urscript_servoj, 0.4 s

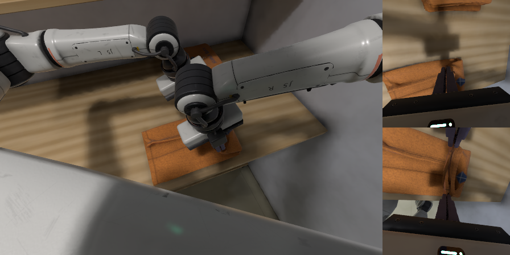R joints 101 1 -107 106 -91 87 -111, 359 -9 864, 18 -25 -95, 56 -77 31, 2. L joints 79 39 -85 106 -103 73 103, 482 84 864, 18 -26 -95, 55 -77 31, 4. Torso joints 331. Base. Head 14 57. Camera 138 17 1286, 52 13 -84, 25 -97 0
servoj([1.7586, 0.0127, -1.8725, 1.8562, -1.5892, 1.5241, -1.9459]) # right
rq_move(251) # right
servoj([1.3749, 0.6728, -1.4750, 1.8494, -1.7917, 1.2750, 1.8006]) # left
rq_move(246) # left
set_torso([0.331])
set_base([0.000, 0.000, 0.0000])
set_head([0.2499, 1.0003])

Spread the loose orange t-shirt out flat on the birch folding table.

servoj([1.7601, 0.0625, -1.8807, 1.8923, -1.5828, 1.5242, -1.9165]) # right
rq_move(255) # right
servoj([1.3932, 0.5981, -1.4949, 1.7928, -1.7755, 1.2668, 1.7708]) # left
rq_move(255) # left
set_base([0.000, 0.000, 0.0552])
set_head([0.2500, 0.9979])
